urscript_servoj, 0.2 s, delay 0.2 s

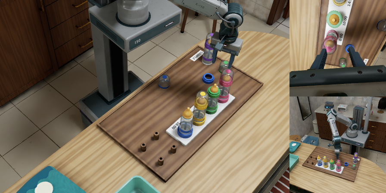R joints -138 -50 -111 99 -50 68 109, 576 30 237, 1 0 -100, -92 -40 -1, 54. Torso joints 584. Base. Camera 1181 -906 1260, -49 43 -76, 65 76 1
servoj([-2.4165, -0.8700, -1.9379, 1.7324, -0.8799, 1.1818, 1.8944])
rq_move(129)
set_torso([0.584])
set_base([0.000, 0.000, 0.0000])

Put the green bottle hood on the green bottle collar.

servoj([-2.5387, -0.9054, -1.9417, 1.8748, -0.9672, 1.0933, 1.8776])
rq_move(92)
set_base([0.000, 0.000, 0.0001])
